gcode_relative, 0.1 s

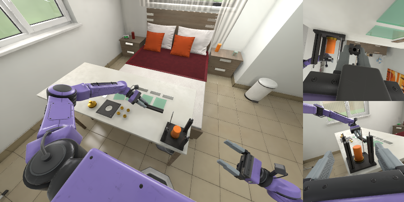R 356 -227 189, 28 96 4, 96 -28 0, 94. L 525 253 84, 3 -83 -55, 100 2 1, 21. Base. Camera 121 30 692, 58 25 -78, 39 -92 0

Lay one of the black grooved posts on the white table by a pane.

T2 G91 G1 X0.6 Y-0.5 Z-9.7 A0.0 B0.0 C0.0 S0.0
